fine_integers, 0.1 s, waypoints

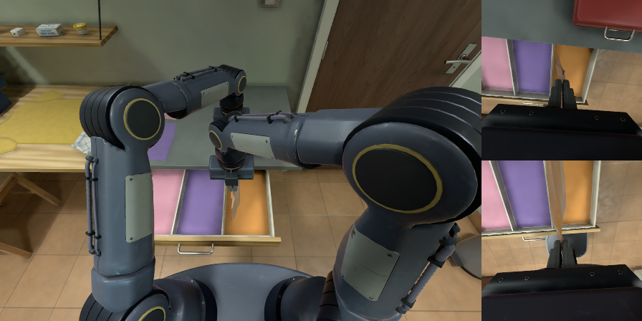R 363 24 1009, 0 0 -100, 0 -100 0, 2. L 555 28 1008, 0 0 -100, 1 -100 0, 3. Base. Head 0 52. Camera 49 1 1536, 61 0 -79, 0 -100 0
36273,2387,100876,-31409,-71,-28,248,55490,2831,100793,31380,106,-71,256,0,0,0,1,9065

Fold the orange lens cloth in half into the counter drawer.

36231,2401,100914,-31422,-50,-41,0,55419,2620,100838,31363,77,-61,5,-33,-40,0,-9,9067
